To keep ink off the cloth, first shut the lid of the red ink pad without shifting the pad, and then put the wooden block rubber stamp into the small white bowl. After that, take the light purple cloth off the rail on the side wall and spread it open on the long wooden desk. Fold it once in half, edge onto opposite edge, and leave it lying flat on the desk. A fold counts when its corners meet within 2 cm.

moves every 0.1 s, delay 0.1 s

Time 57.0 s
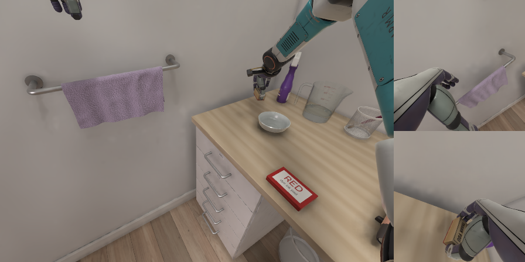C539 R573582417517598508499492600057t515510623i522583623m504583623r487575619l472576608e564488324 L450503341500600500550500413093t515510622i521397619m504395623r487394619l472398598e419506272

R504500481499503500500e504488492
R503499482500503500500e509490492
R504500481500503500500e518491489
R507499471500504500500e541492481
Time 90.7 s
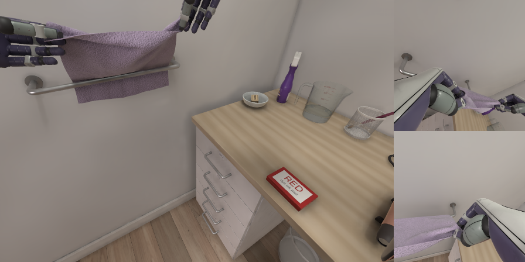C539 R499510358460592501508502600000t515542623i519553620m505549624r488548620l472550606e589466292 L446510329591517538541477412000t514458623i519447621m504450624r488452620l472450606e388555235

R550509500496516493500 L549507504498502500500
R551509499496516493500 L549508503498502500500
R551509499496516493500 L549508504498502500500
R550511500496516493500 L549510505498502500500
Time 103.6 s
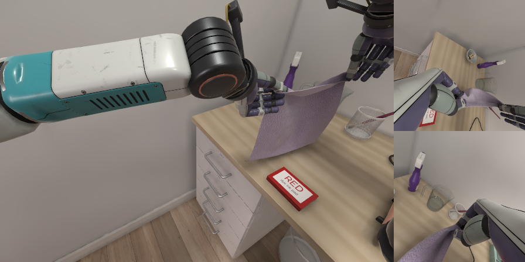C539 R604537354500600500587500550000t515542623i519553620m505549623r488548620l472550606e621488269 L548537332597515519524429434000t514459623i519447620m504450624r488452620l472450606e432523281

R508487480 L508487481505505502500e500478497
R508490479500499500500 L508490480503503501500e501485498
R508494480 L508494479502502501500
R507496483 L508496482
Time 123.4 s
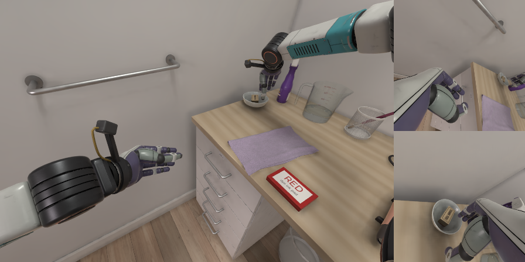C539 R575580416510599496527501596070t515505622i521591623m504590623r487591619l472591604e590507321 L489575320588532536547452426016t515468622i521437623m503437623r488436619l473435608e393560240

R497513526501496500500m500502500
R500513519t500494500i500505499m500506500r500506500l500505498
R501511513t500492500i500507498m500508500r500508500l500506497
R499506507t500490500i500509497m500510500r500510500l499507496 L499499500
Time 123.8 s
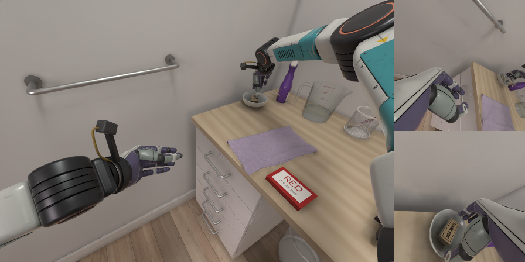C539 R573586430510599497518501598080t515500622i521595622m504595623r487595619l472594602e578516329 L489575320588532536547452426016t515468622i521437623m503437623r488436619l473435608e392560240

R499501502t500489498i500510496m500511498r500511498l500506497
Rt500489496i500510495m500511496r500511496l500508495
Rt501489495i500512494m500511494r500508496l500510492
R500499499t504488495i500511493m500511493r500510494
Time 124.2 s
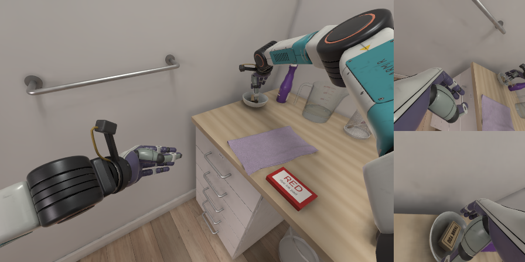C539 R573588432510599498518500598093t515487620i521607618m504608621r487609617l472603597e576518330 L489575320588531536547452426016t515468622i521437623m503437623r488436619l473435608e392560240

R502499499t499489496i500511492m500510493r500511492l499509492 L501500499
R502499499t498493495i500507494m500508494 L502500499
Rt498497496l499505495 L502500499
Rl499503497
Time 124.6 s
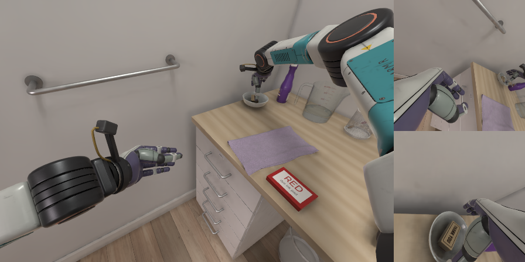C539 R573588432510599498518500598093t515474615i521620609m504621613r487621609l471614588e576518330 L490575320588531536547452426016t515468622i521437623m503437623r488436619l473435608e393560240

hold
Rl500501499
hold
hold
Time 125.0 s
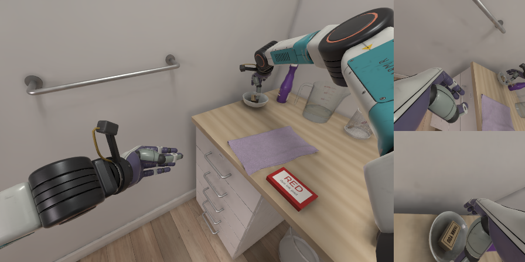C539 R573588432510599498518500598093t512478615i522621608m504623611r487623608l470617585e576518330 L490575320588531536547452426016t515468622i521437623m503437623r488436619l473435608e393561240

R500507500
R500515500
R499518500e489502503
R500516500t502500499e483498505
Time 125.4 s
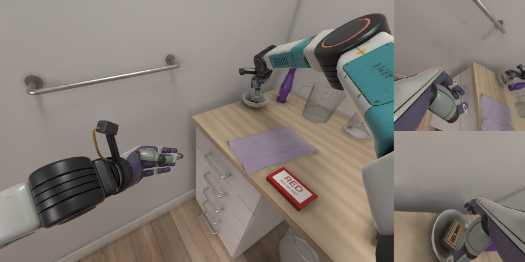C539 R573593432510599498518500598093t514472612i522621607m504623611r487623608l470617585e575520331 L490575320588532536547452426016t515468622i521437623m503437623r488436619l473435608e393561240

R500507500e489499504
Rt500499499
R501500499
R501500500t500500502i500497502m500498502r500499501l501498502
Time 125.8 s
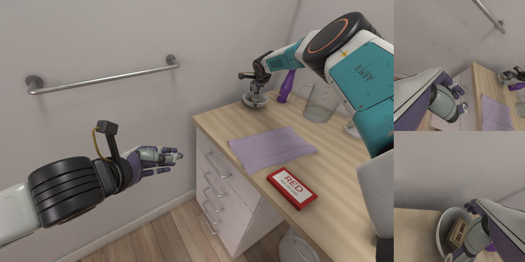C539 R573596432510599498518500598093t515472611i522621607m504623611r487623608l470617585e571519332 L490575320588531536547452426016t515468622i521437623m503437623r488436619l473435608e393561240

Rt500505504i500494504m500494504r500495504l501495505
Rt500509505i500491506m500491506r500492506l501492507
Rt500512506i500490507m500490507r500490507l501491508
Rt500504504i500489507m500489507r500489507l500490508
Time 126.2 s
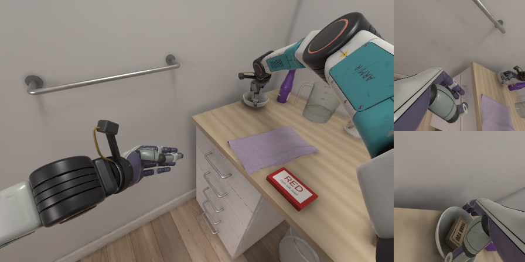C539 R573596432510599498518500598093t515476615i521614613m504616616r487617613l471611591e571519332 L490575320588531535547452426016t515468622i521437623m503437623r488436619l473435608e393560240

R499500500t500496498i500495503m500499501r500495503l500496503
Rt500499499i500499499m500501498
Rt500503500i500499499m500501498
Rt500506503i500495502m500495502
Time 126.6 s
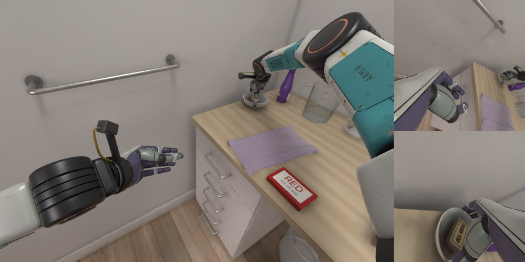C539 R573596432510599498518500598093t515477616i522611615m504614618r487610617l472605596e571519332 L490575320588531536547452426016t515468622i521437623m503437623r488436619l473435608e393561240

Rt500510504i500493503r500496502l500497502
Rt500511503i499492503m500494502r500495503l500496503
R500500499t500514503i499491503m500494502r500494502l500495503
Rt500514504i500490504r501496501
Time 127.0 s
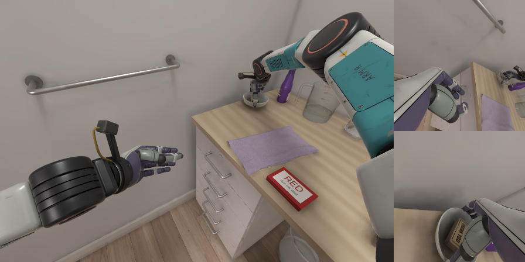C539 R573596432510599498518500598093t516481618i521609616m504611619r487609618l472603597e571519332 L490575320588531536547452426016t515468622i521437623m503437623r488436619l473435608e393561240

R500499500t499513503m500494502r501495502
R500494500t498512503m500493502r501498501
R500487499t497512503r501497501
R501483491r501494502
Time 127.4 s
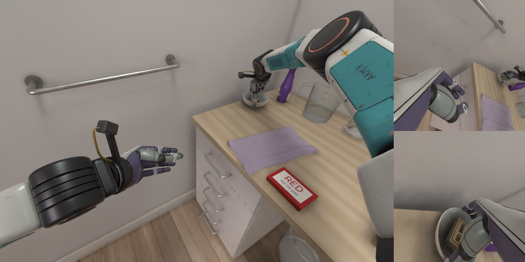C539 R573595432510599498518500598093t517484619i522610616m504611620r487609618l472600599e571519332 L490575320588531536547452426016t515468622i521437623m503437623r488436619l473435608e393561240

R501483480
R502489470r501496502
R503495464
R502498462t497511502m501493502r501494502
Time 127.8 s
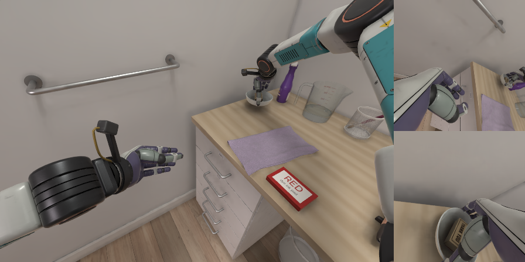C539 R573590424510599498518500598093t516483619i522609616m504611620r487609618l472600599e578507327 L490575320588531536547452426016t515468622i521437623m503437623r488436619l473435608e393561240

R501500461e510469483 L499500500
R500499461
R501499462
R502500464 L500499500
